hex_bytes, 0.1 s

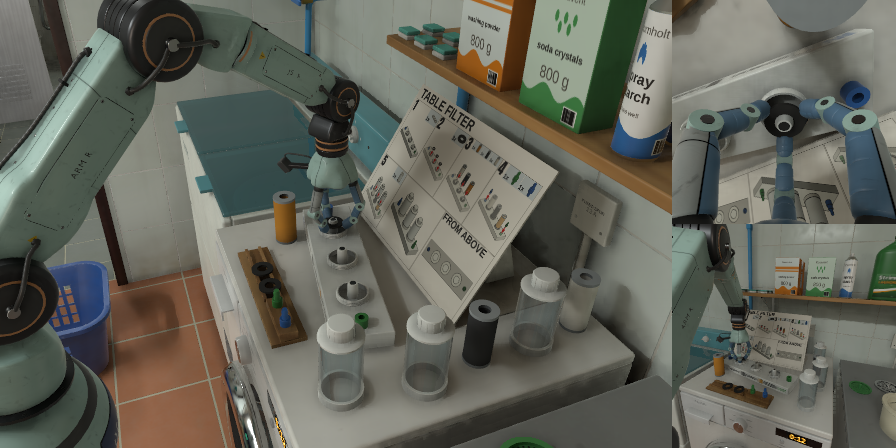R -8 598 946, 0 100 0, 64 0 77, 33, tips 0 -24 146, 22 12 146, -21 13 146. Base. Camera 659, 0 54 84, 100 0 0

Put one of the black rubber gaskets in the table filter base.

800800800800800800DE68007CF81183D81C81C7BD81E824800800800
